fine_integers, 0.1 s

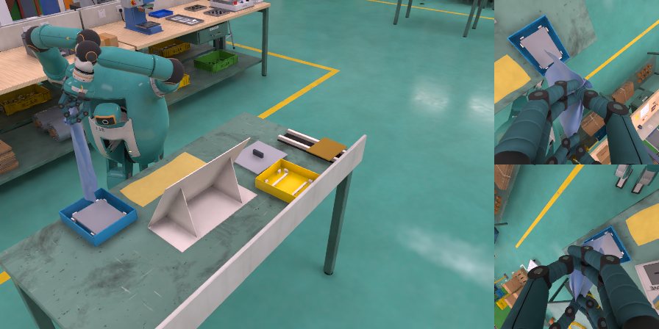R 406 20 429, 17 -39 -91, -37 83 -42, 0, tips 0 -1 142, 12 -5 143, -12 -4 145. L 510 65 426, 17 -39 -90, 37 -83 43, 0, tips 0 7 145, 12 -4 146, -12 -3 147. Base. Camera 1614 767 1052, -82 -9 -57, -10 99 0
40582,2025,42863,-6212,29195,-6499,0,0,-61,14247,1152,-467,14261,-1151,-386,14455,51004,6539,42615,26470,5646,1185,0,0,695,14508,1151,-407,14638,-1151,-315,14656,0,0,0

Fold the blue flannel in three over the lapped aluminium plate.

40566,2025,42868,-6213,29194,-6502,37,0,1509,13248,1151,-1328,13777,-1151,-1773,13655,50978,6548,42653,26469,5643,1187,0,0,-1586,13166,1151,1355,13689,-1151,1549,13628,-23,12,1
